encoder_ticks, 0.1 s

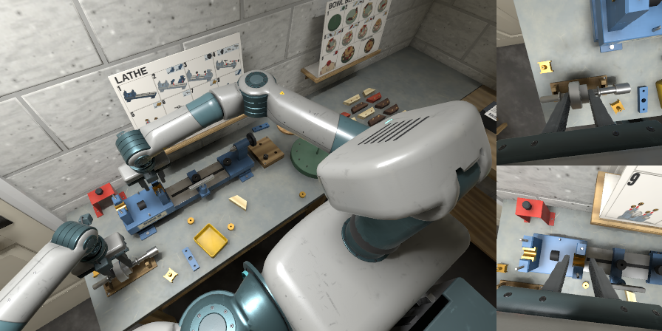R joints 91 -12 -96 78 -103 84 -89, 588 218 191, 26 0 -97, 0 -100 0, 45. L joints 78 77 -97 125 76 -76 51, 430 424 90, 0 0 -100, 1 -100 0, 40. Torso joints 808. Base. Camera 49 220 926, 47 -34 -82, -57 -82 1
3082,1916,958,2940,874,3007,1037,45,2931,2924,939,3475,2912,1185,2624,40,808,0,0,2048

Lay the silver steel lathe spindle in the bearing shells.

3090,1920,964,2946,882,3014,1037,49,2937,2927,944,3479,2920,1177,2623,30,809,0,0,2048
